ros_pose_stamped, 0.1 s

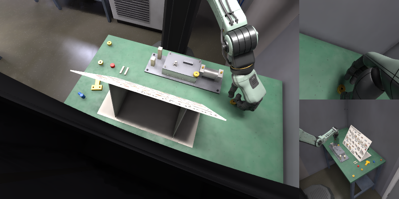R 639 393 866, 1 2 -100, 52 85 2, 31, tips 20 31 148, 31 81 150, 8 81 150, -13 48 80. Base. Camera 978 136 1405, -37 -14 -92, -33 94 -1
pose: {position: {x: 0.6389, y: 0.3931, z: 0.8658}, orientation: {x: 0.270, y: 0.963, z: 0.008, w: 0.001}}
gripper: {position: 0.0308}
thumb: {thumb_x: 0.0196, thumb_y: 0.0310, thumb_z: 0.1484}
index: {index_x: 0.0306, index_y: 0.0810, index_z: 0.1499}
middle: {middle_x: 0.0078, middle_y: 0.0808, middle_z: 0.1499}
ring: {ring_x: -0.0134, ring_y: 0.0485, ring_z: 0.0796}
base: {forward: 0.0000, left: 0.0000, turn_left: 0.000}

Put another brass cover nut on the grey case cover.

pose: {position: {x: 0.6383, y: 0.3952, z: 0.8612}, orientation: {x: 0.263, y: 0.965, z: 0.012, w: 0.002}}
gripper: {position: 0.0310}
thumb: {thumb_x: 0.0199, thumb_y: 0.0312, thumb_z: 0.1484}
index: {index_x: 0.0305, index_y: 0.0811, index_z: 0.1499}
middle: {middle_x: 0.0075, middle_y: 0.0800, middle_z: 0.1496}
ring: {ring_x: -0.0134, ring_y: 0.0480, ring_z: 0.0790}
